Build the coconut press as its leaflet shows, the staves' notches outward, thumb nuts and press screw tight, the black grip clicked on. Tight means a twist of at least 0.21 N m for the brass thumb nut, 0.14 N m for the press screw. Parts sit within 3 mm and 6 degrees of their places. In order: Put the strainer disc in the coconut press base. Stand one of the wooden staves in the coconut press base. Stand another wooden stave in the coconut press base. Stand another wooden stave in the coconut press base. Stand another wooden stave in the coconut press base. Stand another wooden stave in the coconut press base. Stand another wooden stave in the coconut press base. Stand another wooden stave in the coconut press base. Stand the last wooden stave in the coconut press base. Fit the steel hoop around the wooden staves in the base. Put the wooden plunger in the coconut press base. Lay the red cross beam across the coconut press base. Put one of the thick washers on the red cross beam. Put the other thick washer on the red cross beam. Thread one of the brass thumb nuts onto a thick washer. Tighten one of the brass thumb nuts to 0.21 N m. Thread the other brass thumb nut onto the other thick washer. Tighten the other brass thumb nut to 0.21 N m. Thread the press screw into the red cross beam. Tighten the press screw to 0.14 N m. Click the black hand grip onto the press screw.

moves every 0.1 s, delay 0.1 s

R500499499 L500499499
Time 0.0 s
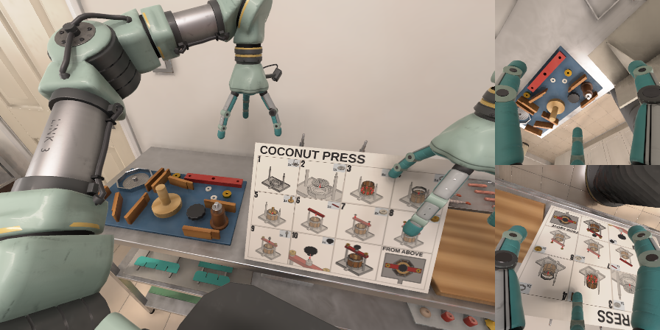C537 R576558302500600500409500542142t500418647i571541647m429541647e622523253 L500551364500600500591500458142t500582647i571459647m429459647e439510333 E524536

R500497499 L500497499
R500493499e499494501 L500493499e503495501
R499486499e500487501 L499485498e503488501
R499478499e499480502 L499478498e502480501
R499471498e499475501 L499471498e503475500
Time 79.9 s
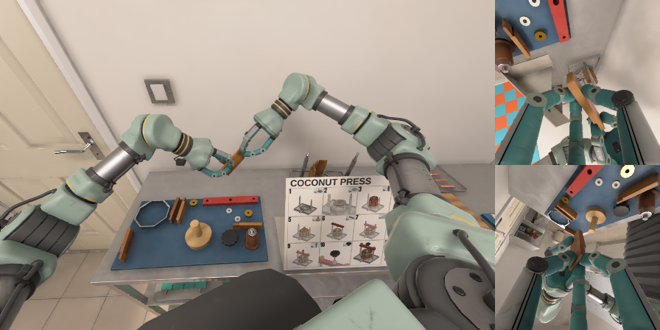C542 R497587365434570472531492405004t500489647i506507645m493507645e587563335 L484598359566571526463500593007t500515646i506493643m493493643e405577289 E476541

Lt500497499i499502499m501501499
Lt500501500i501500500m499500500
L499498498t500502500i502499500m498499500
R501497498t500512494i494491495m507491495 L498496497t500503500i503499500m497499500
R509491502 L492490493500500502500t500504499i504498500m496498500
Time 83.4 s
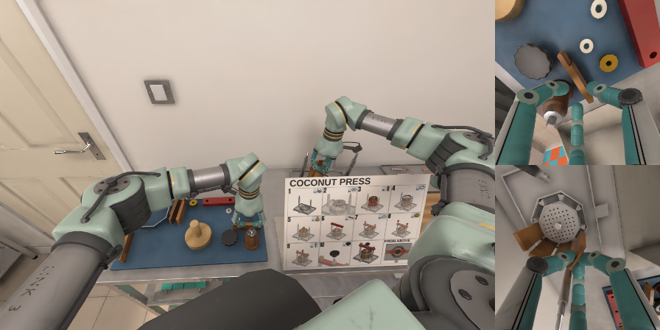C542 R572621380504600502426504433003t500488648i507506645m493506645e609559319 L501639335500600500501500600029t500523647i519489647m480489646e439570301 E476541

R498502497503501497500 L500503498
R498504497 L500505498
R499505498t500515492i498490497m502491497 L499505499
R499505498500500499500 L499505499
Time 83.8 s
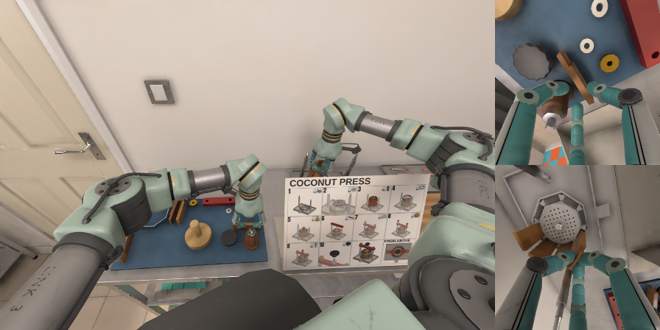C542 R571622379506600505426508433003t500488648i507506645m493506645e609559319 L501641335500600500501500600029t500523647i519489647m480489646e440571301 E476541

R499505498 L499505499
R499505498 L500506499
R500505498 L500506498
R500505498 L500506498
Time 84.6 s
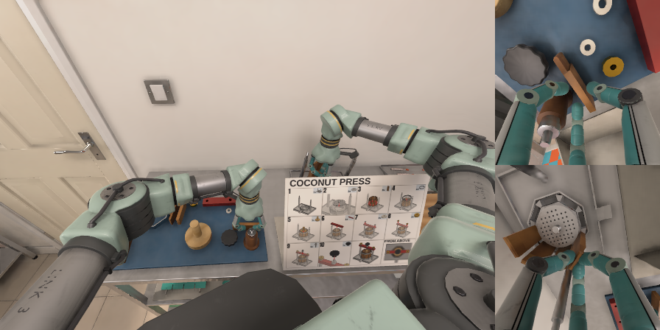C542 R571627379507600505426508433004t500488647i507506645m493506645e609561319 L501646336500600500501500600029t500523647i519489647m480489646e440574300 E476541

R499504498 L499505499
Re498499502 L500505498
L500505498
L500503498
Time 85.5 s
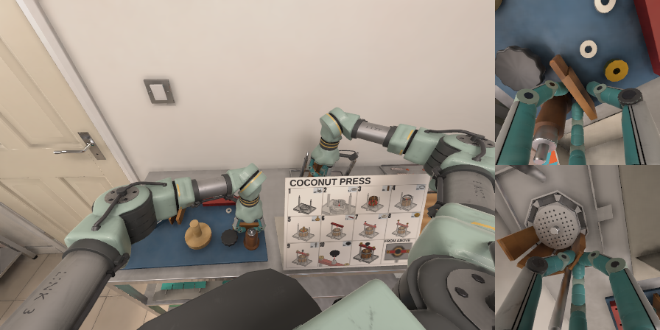C542 R571628379507600505426508433004t500488647i507506645m493506645e609560320 L501649336500600500501500600029t500523647i519489647m481489646e441575300 E476541

Rt500499500i501501500m499501500 Lt500494498i493504497m507504497
Rt500497500i503501500m497501500 Lt500495500i496503500m504502500
Rt500497499i504501500m496501500 Lt500497501i498501501m502501501
Rt500492499i509503500m492503500 Lt500503500i498501501m497498501
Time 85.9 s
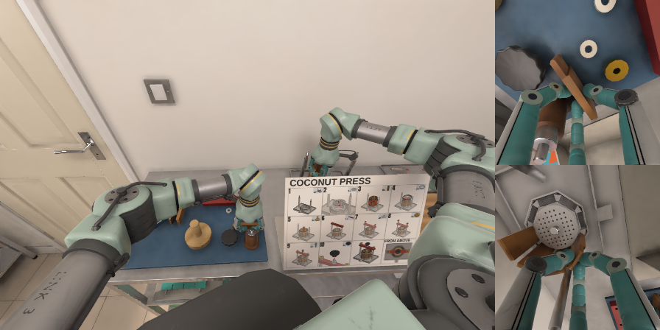C542 R571628379507600505426508433010t500485648i509507645m491507645e609560320 L501648336500600500501500600016t500516647i513492646m487491646e441575300 E476541

Rt500494499i508503501m492503501 Lt500498499i498502499m501502499
Lt500493497i494504496m506504497
Ri503501501 Lt500489496i490506494m511507495
Rt500501500 Lm510506495
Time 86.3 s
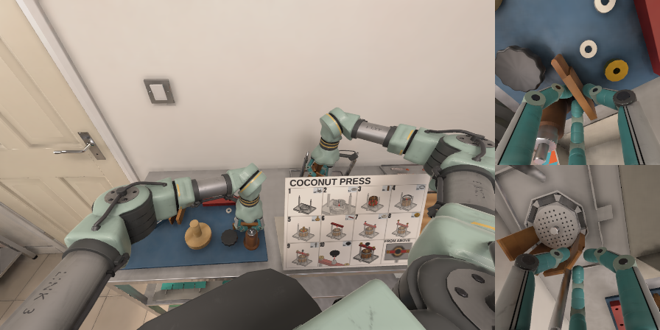C542 R571628379507600505426508433024t500479647i516510646m484510646e609560320 L501649336500600500501500600012t500516646i510492645m488492645e441575300 E476541

R499491498500499501500 L499491498t500490496i493506496
R497479497499497502500 L499478498t500490495i497506497m504506497
R491464495498492505500 L498460500501504499500
R482451493496485509500 L497444502502510498500i497507497
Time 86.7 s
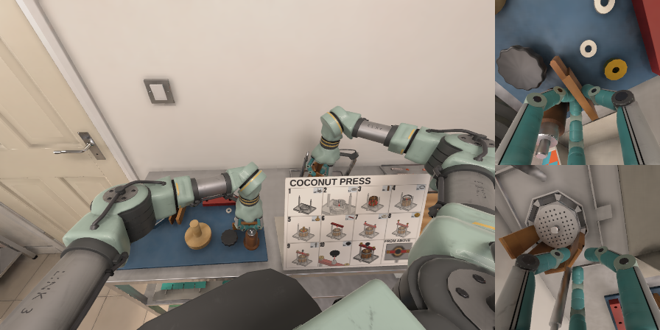C542 R571625379505600504427507432024t500480647i517510646m483510646e610558319 L501645335500600500501500600007t500515646i506493643m493493644e440571300 E476541

R469448491495479513500 L493436504503520496500
R456452490494474517500 L488436507505530493500e476462501
R446460489495472519500 L483445510506537491500e469470497
R441465489496470521500 L482455512508540491500m503507497e469478495
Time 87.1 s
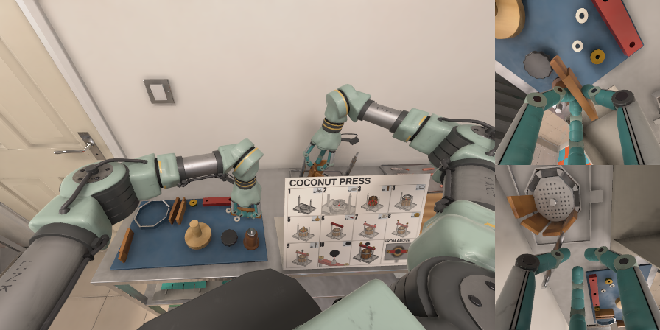C542 R559608376489599498447492415024t500480647i517510646m483510646e607554322 L498624338506600504526495596007t500515646i507493643m493493644e431558301 E476541

R439467489498471522500 L482463513510540492500e471485494
R438468488500471523500 L484467513511541492500e474486493
R438470487502472524500 L483470512512541493500i498508497m502507497e475489493
R439470487503472525500 L483470511514540493500
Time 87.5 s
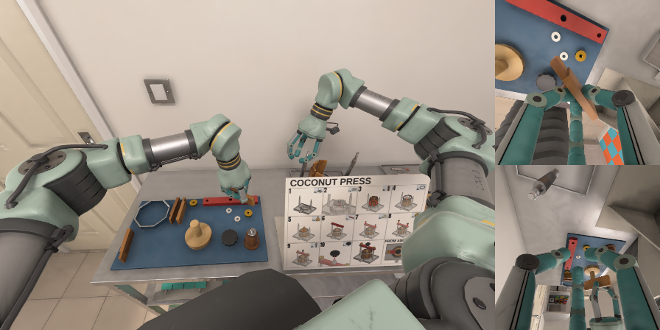C542 R538597373466593488484481403024t500480647i517510646m483510646e602554326 L493611343520598508567480571007t500515646i506493643m492493644e421552299 E476541

R439470488505473526500 L482470511515539493500
R439470489506474526500 L481470511517539494500
R443471490507477525500 L481470512518539495500
R451474491507481523500 L482469512519539495500
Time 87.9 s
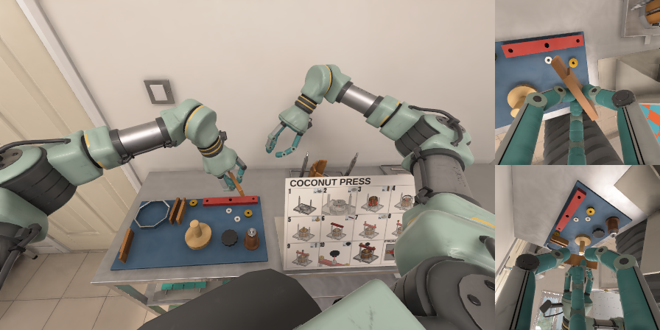C542 R516587369445581478521488403024t500480647i517510646m483510646e594556332 L487601348533594513589465528007t500516646i507493643m492493643e412549295 E476541

R465480493506487517500 L483470512520538495500t500489495i499508498m501507498
R481489495504493510500 L484470512522537496500
L485473511523536497500
L487476512524536497500
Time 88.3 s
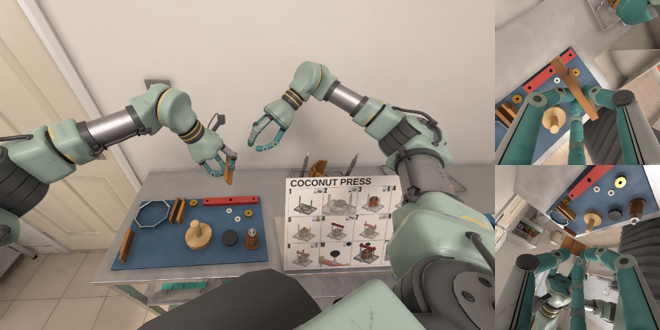C542 R504581367434571474537500407024t500480647i517510646m483510646e591558334 L482591353545587518588459477007t500516646i507494643m492494644e405548292 E476541

R500498498 L491483512525535497500
L495491512527534498500
L500502512528533499500
L505514511529532499500
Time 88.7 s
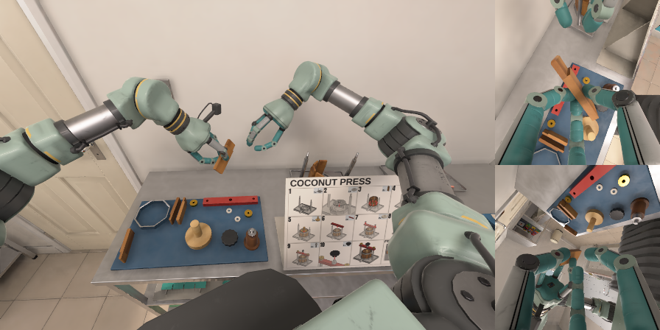C542 R504581367434570474537500407024t500480647i517510646m483510646e591558334 L480586358556580522568471432007t500516646i507494644m492494644e402551291 E476541

L511524510527529499500
L515529508523523499500
L513525506516515500500i500508498m500507498
L508514502509508500500
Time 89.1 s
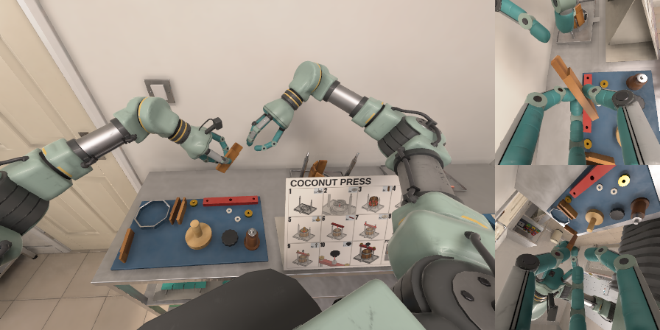C542 R504581367434571474537500407024t500480647i517510646m483510646e591558334 L484594362565571525541495409007t500516646i507494644m492494644e404562291 E476541

hold
hold
hold
hold
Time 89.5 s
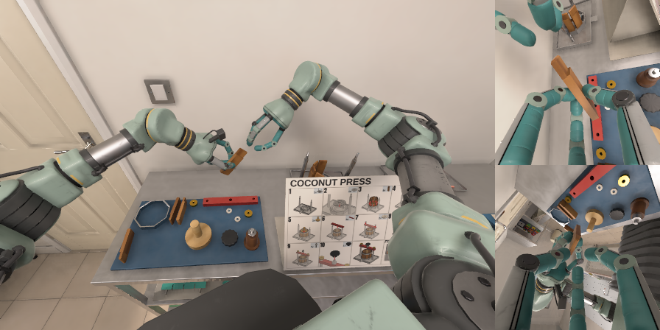C542 R504581367434571474537500407024t500480647i517510646m483510646e591558334 L485596363566570526537500407007t500516646i507494644m492494644e404563291 E476541

hold
Lt500488494i501508499m499507499
R499500498
hold
hold
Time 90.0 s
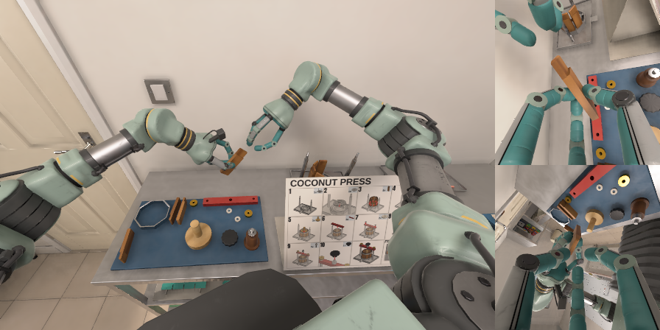C542 R504581367434571474537500407024t500480647i517510646m483510646e591558334 L485596363566570526537500407007t500516646i507494644m492494644e404563291 E476541

hold
R492505497501497501500
R484512496502495502500
R479517494502495502500
R480516494502497502500
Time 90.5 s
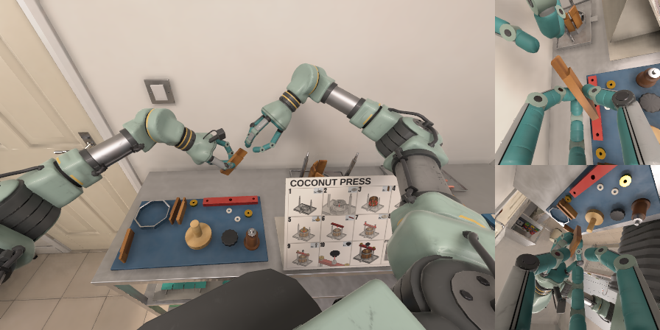C542 R501584367434570472540502408024t500480647i517510646m483510646e588560335 L485596363566570526537500407007t500516646i507494644m492494644e404563291 E476541

R487510494
hold
hold
hold
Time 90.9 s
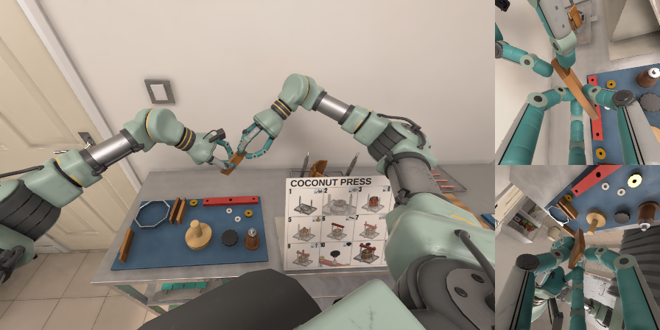C542 R497588366434569472542503409024t500480647i517510646m483510646e587562335 L485596362566570526537500407007t500516646i507494644m492494644e404563291 E476541

hold
Rt500505500i497498500m502498500
Ri496498500m503498500
Rt500506500i496498500
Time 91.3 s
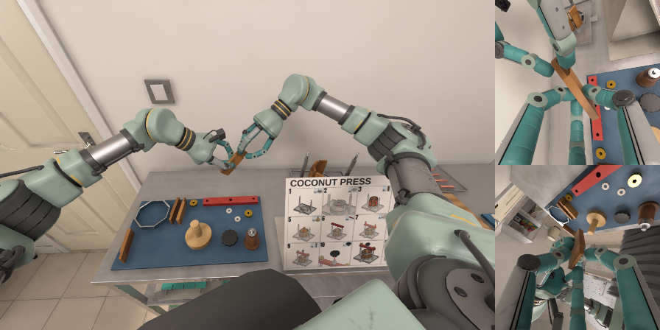C542 R497588366434569472542503409019t500483647i515509647m484509646e587562335 L485596363566570526537500407007t500516646i507494644m492494644e404563291 E476541

Rt500505500i496497500m503498500
Rt500505500i496497500m503498500
Rt500501500i496497500m503498501
Ri500500499m504498500
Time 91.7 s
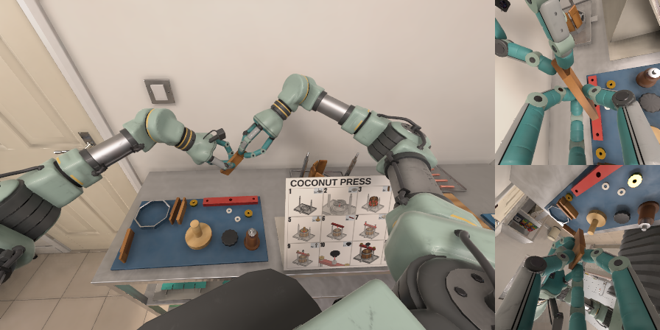C542 R497588366434569472542503409012t500487648i512507647m487508647e587562335 L485596362566570526537500407007t500516646i507494644m492494644e404563291 E476541

Ri501500499m505497500
Rm505496499
Rm505496499
Rm505496499
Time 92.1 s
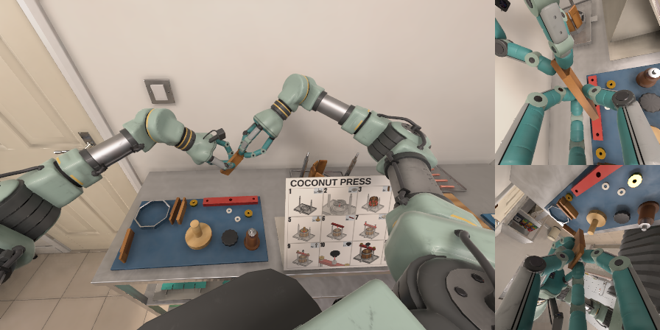C542 R497588366434569472542503409010t500486648i512507646m492506647e587562335 L485596363566570526537500407007t500516646i507494644m492494644e404563291 E476541

Rt500503499
Rt500506497i495497498m505496496
Rt500510495i491495495m509493493
Rt500512494i489493493m511491491
Ri492494495m509491493
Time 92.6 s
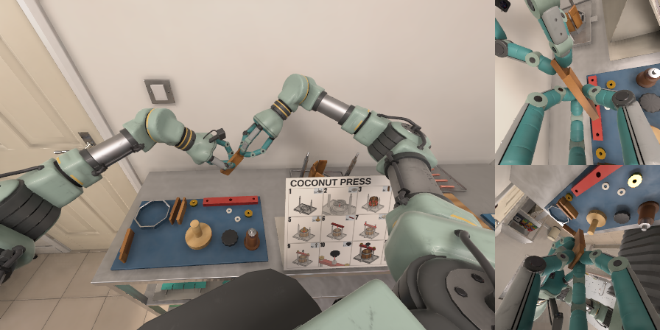C542 R497588366434569472542503409004t500487647i508506644m496505645e587562335 L485596363566570526537500407007t500516646i507494644m492494644e404563291 E476541

L499499498
Ri494495496
Rm508491494
hold
Lt500490495i499504498m500504499
Lt500497499i500502500m500502500
Lt500501500i501500500m499500500
L499498498t500502500i502499500m498499500
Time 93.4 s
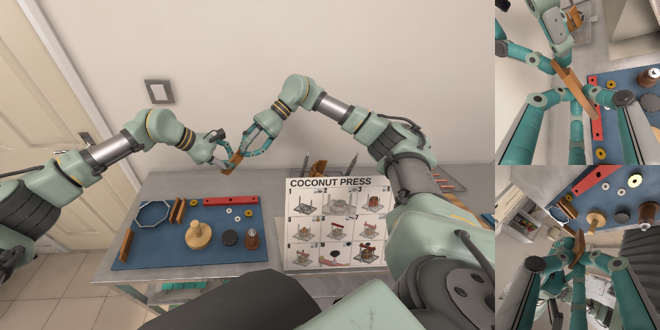C542 R497588366434569472542503409004t500487647i508506644m496505645e587562335 L485596363566570526537500407009t500517647i507493644m492493644e404563291 E476541

R501497499i494494496m507490494 L497496497t500503499i503499500m496498500
R509490502500500499500 L489489494499499501500t500503499i504498500m496498500
R520484506500501497500 L479485490496497502500t500505500i509496502m493497502
R538485507501503491500 L467499487488489506500i509497502m493497502
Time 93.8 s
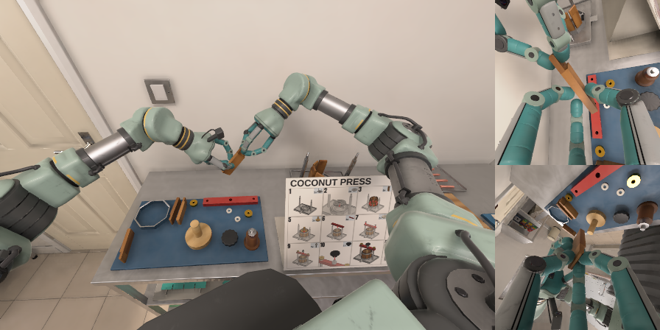C542 R500586367434570472541503409003t500487647i508505644m496505645e588560335 L482594361565571526538499408019t500522646i512491645m487491644e401561290 E476541

R554493506501506485500 L458520486479481510500t500501500i507498502m494498502
R565500504502509480500 L454537487473473513500i504499501
R570504503502510479500 L453542488472470515500m497499501
R571505502503511478500t500512494i495494497m506490495 L453544489474468516500
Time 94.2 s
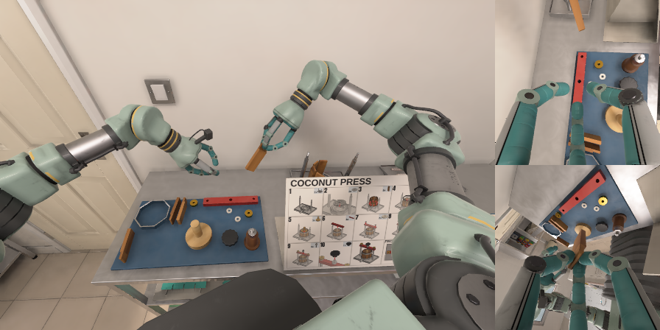C542 R521585369447582479533497406003t500487647i508505644m496505645e597554330 L467604358548585519563482424028t500523646i519489646m481489646e398557288 E476541

R570505502504511479500 L452544489476466517500e504499502
R569504503504511479500 L452544489478465518500
R568503503505512479500 L453545488481464519500
R568504504505512479500 L453545489484464520500i501500500
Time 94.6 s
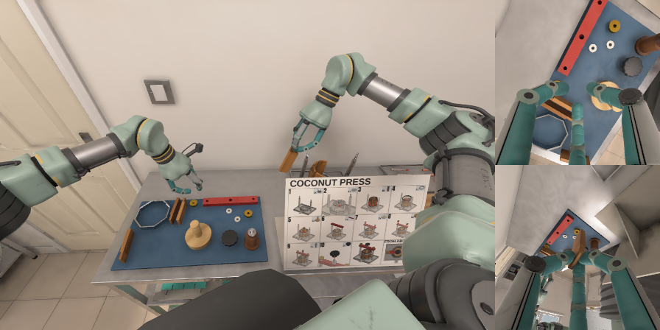C542 R546588371467594489518495402003t500487647i508505645m496505646e607550322 L449621354523597509591482462029t500523646i519489646m480489647e399557289 E476541

R569505505506512479500 L456544490487466520500
R569506505507512480500 L467540492491475516500
R567510505508512481500 L479536494495484510500
R554525504507510484500 L491524496498493505500
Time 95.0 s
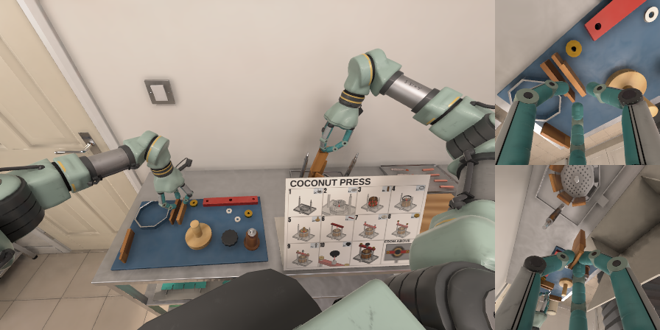C542 R571591373489599500502500400003t500487647i508505645m496505646e614548315 L436636351502600500600498496030t500523646i520489646m480489647e402560290 E476541

R538542503505507488500 L496511497
R520557503
R508562502i496494497m505489494
R501556501
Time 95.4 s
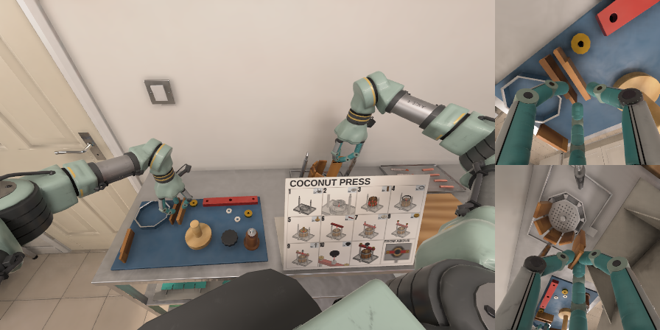C542 R581611375500600504497504400003t500487647i508505645m496505645e617553311 L435639351500600500600500498030t500523646i520489646m480489647e402562291 E476541

R498545500
R498527499
hold
hold
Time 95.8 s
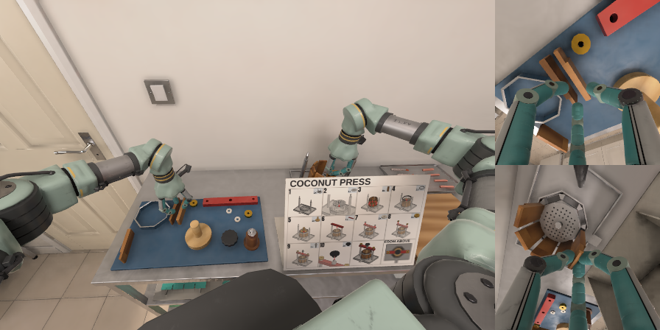C542 R581621375500600504496504400003t500487647i508505645m496505645e617557311 L435639351500600500600500498030t500523646i520489646m480489647e402562291 E476541

hold
Rt499513493i497495497m504489495
hold
hold
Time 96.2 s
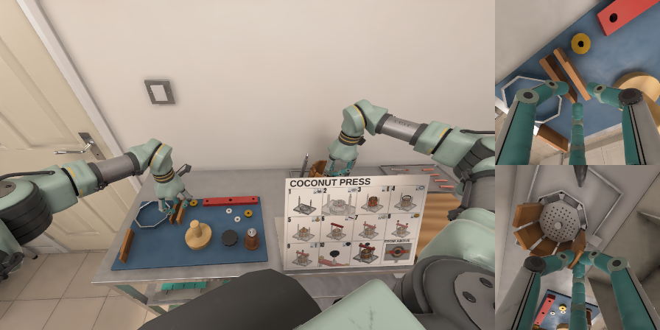C542 R581621375500600504497504400003t500487647i508505644m496505645e617557311 L435639351500600500600500498030t500523646i520489646m480489647e402562291 E476541

R500498499
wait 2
R499499498501501500500 L500500498
R499500497502502500500 L499502498
R499502495503502500500 L500504498
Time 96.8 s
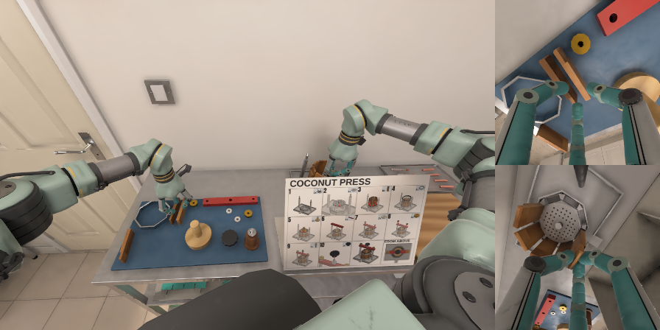C542 R581621375500600505496505400003t500487647i508505644m496505645e617557311 L435639351500600500600500498030t500523646i520489646m480489647e403562291 E476541

R499503496i498494498 L499505497
R499504497 L500505497
R499504498 L499505497
R499505498 L499506498
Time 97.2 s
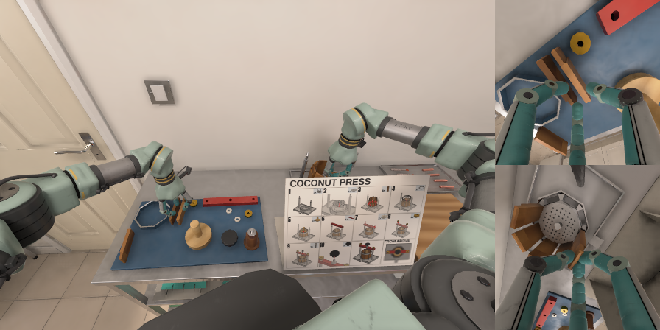C542 R581623375500600507495507400003t500487647i509505644m496505645e618557310 L435642351500600500600500498030t500523646i520489646m480489647e403564291 E476541

R500505498 L499506498
R500505498 L500506498
R500504498 L500505498
R500498499 L500499498
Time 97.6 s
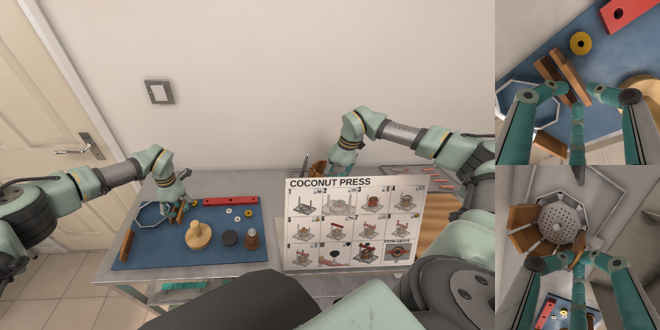C542 R581625375500600507495507400003t500487647i509505644m496505645e618558310 L435644351500600500600500498030t500523646i520489646m480489647e403565291 E476541

R500498498
hold
hold
L499498498
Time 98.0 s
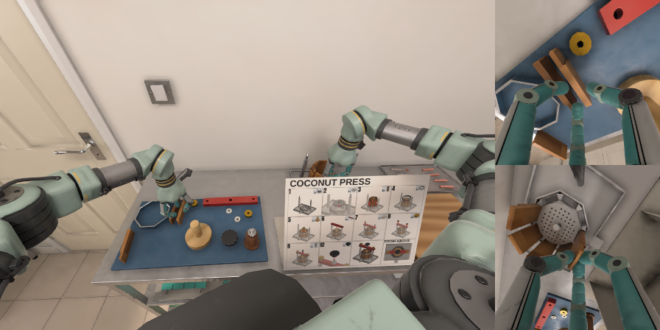C542 R581624374500600507495507400003t500487647i509505645m496505645e618558310 L435644351500600500600500498030t500523646i520489646m480489647e403565291 E476541

hold
hold
R499495499
R499489499t499514493m504490496
R499486499
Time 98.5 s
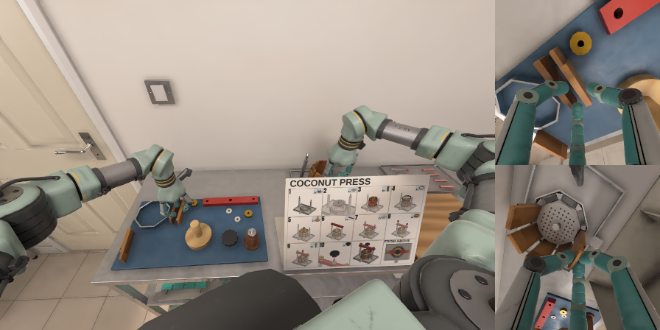C542 R581623374500600507494507400004t500487647i509505645m496505645e618557310 L435644351500600500600500498030t500523646i520489646m480489647e403565291 E476541

hold
hold
hold
hold
R499500499500501499500 L500500499
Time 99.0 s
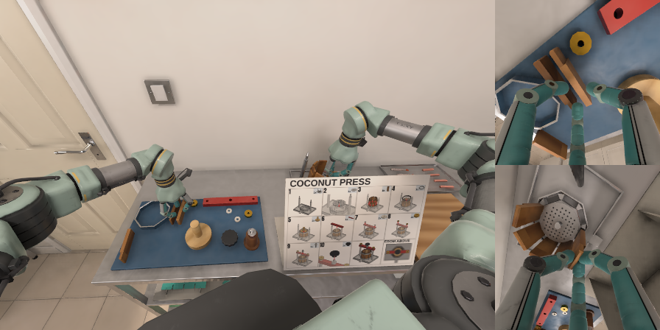C542 R581621374500600507495507400004t500487647i509505645m496505645e618557310 L435644351500600500600500498030t500523646i520489646m480489647e403565291 E476541

R499501498 L500502498
R499503498 L500504498
R500504498500501500500 L499505498
R500506498 L499505499
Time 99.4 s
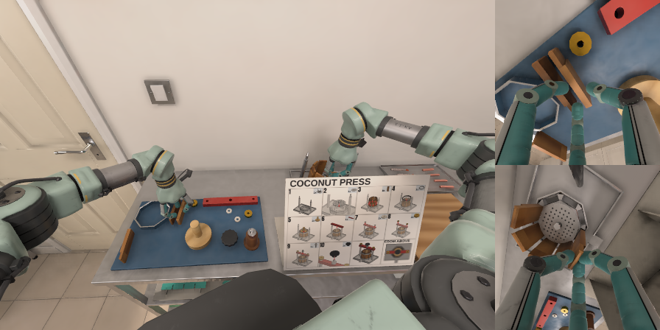C542 R581623374501600506493506400004t500487647i509505645m496505645e618557310 L435645351500600500600500498030t500523646i520489646m480489647e403566291 E476541

R500506498 L500505499
R499506499 L501505498
R499505499 L502504498
R499505499 L502503498
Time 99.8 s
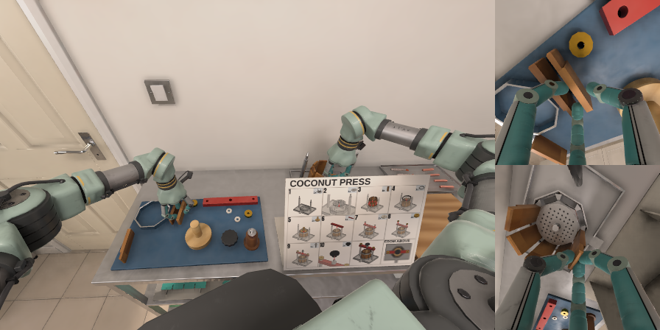C542 R581625375501600506493506400004t500487647i509505645m496505645e618558310 L435647351500600500600500498030t500523646i520489646m480489647e404567291 E476541

R499505498
R499505498 L500500498
R499505498
R500504499
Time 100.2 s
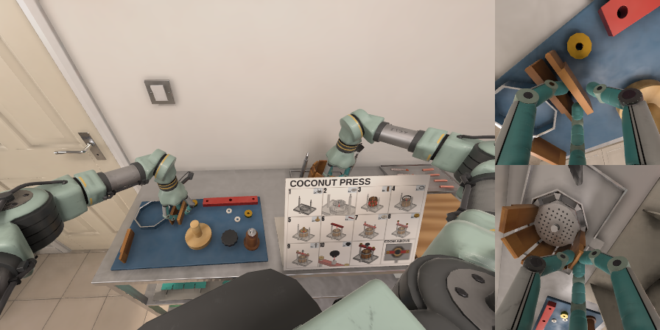C542 R581628374501600506493506400004t500487647i509505645m496505645e618558311 L436648351500600500600500498030t500523646i520489646m480489647e404568291 E476541

R500504499
R500503499
R500502498
hold
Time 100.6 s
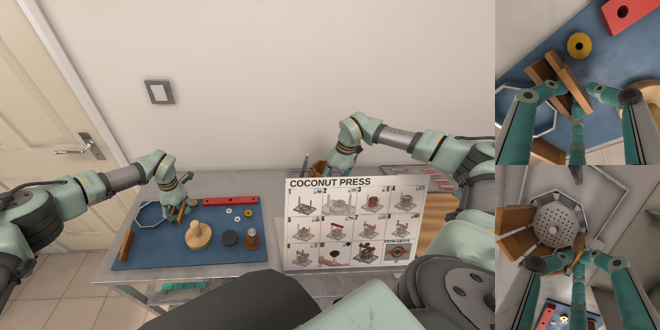C542 R581629375501600506493506400003t500487647i509505645m496505645e618559311 L436648351500600500600500498030t500523646i520489646m480489647e404568291 E476541

hold
hold
Rt500510495i498496498m503494497 Lt500496500i496502500m505503500
Rt500503499i500499500m501498500 Lt500491500i492504500m507504500
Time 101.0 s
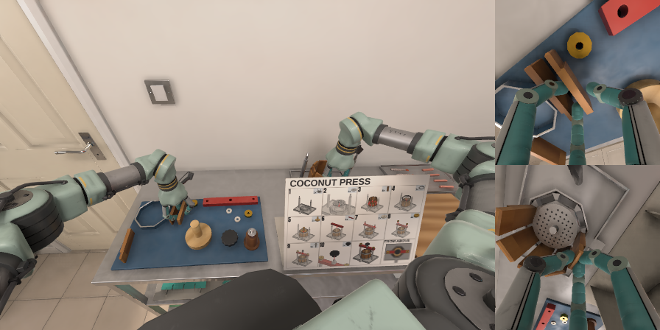C542 R581629375500600507493507400004t500487647i509505645m496505645e618559311 L436648351500600500600500498028t500522646i519489646m481489647e404568291 E476541

Rt500499500i501500500m499500500 Lt500497499i495502498m505503498
Rt500498500i502501500m498501500 Lt500498500i497501500m503502500
Rt500497500i503501500m497501500 Li497502500m504502500
Rt500496499i504502500m495502500 Lt500501501
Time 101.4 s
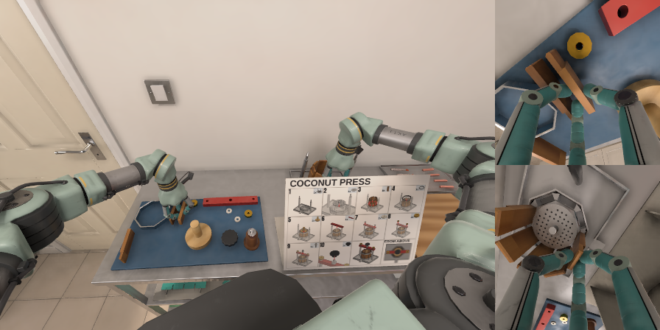C542 R581630374501600506493506400009t500484647i511506645m494506646e618559311 L436648351500600500600500498017t500517646i514491646m486492647e404568291 E476541

Rt500494499i507504501m489505500 Li496503500m503502500
Rt500497500i505503502m490504501 Lt500496499i497502498m504503498
Lt500491496i493504495m508505495
Ri501501501m496501501 Lt500489495i491506494m510506493
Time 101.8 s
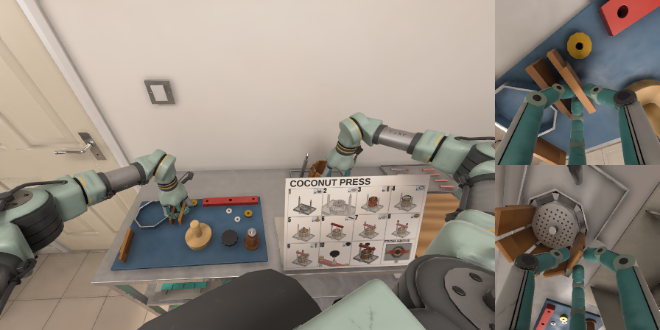C542 R581630374501600506493506400023t500479647i517509646m484510646e618559311 L436648351500600500600500498010t500517647i509493645m491494646e404568291 E476541

R499495499 L500496498
R496483498500499501500 L500484499501501499500t500490496i495506497m505507496
R489471498499498503500 L504471500501504498500m504507497
R471463496497495507500 L516460503504513492500i494506496m506506496
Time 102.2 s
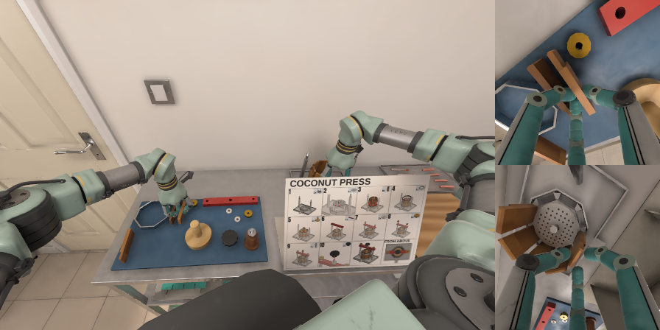C542 R579624374498600506494506400024t500480647i517510647m483510647e618558310 L437642351501600501600499496007t500516646i507494644m494494644e403565290 E476541

R453461495494492512500 L529455505507522487500
R441462493493490516500 L539454507511529483500
R437462493493489518500 L543453509514533482500
R437464492493489518500 L546454508517534481500
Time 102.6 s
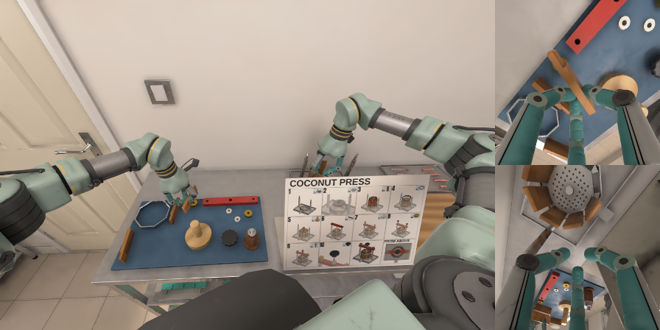C542 R562613373483598498504499400024t500480647i517510647m482511647e613556316 L449629354519598508593485466007t500516646i507494644m494494644e400560289 E476541

R437465492494489518500 L546454508519533482500
R436465492494489519500 L546454508521532483500
R436464492495489519500 L546455509523531484500
R436463494496490520500e472497523 L546455510525530485500e504505501
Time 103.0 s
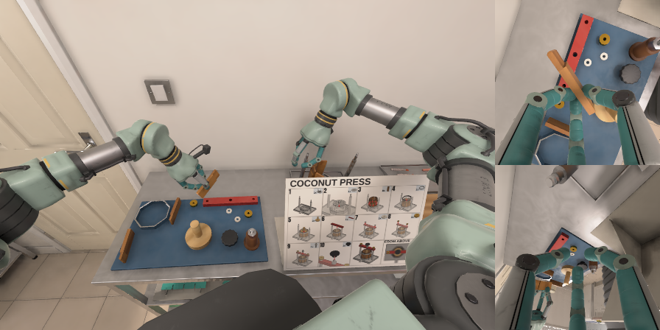C542 R539601371462592488518494402024t500480647i517510647m482511647e606556323 L466613357544588518568481429007t500516646i507494644m494494644e399559289 E476541

R436462495496490520500 L545457509526528486500e509511505
R436461495497491520500 L539461508524524488500e510512505
R437463493497491520500 L531469506520518490500
R443467493498492518500 L518480503513511494500
